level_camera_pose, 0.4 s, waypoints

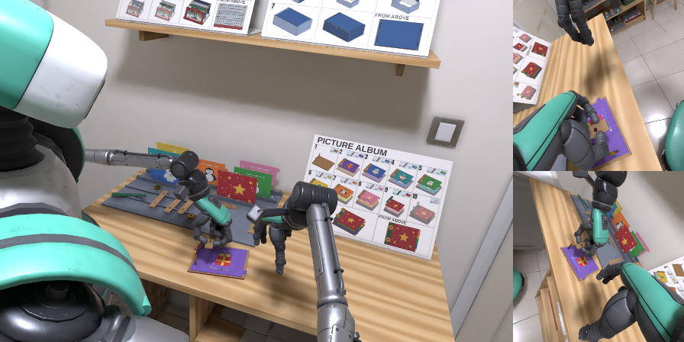R 68 512 615, 0 100 -2, -39 2 92, 86, tips 15 -4 124, 24 97 126, 6 97 125, -10 41 66, -21 39 60. L -75 598 734, -17 98 -11, -98 -17 6, 6, tips 18 -31 108, 18 -60 107, 6 -45 62, -10 -43 56, -22 -42 51. Base. Camera 679, 3 45 89, 100 -8 0
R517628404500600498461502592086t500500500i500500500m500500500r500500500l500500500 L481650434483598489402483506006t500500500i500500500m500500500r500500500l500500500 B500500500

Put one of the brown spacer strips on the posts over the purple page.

R517628404500600498461501592085r500500499l501500500 L481653435483598489402484506000t502488493i501508497m500501501r500500501
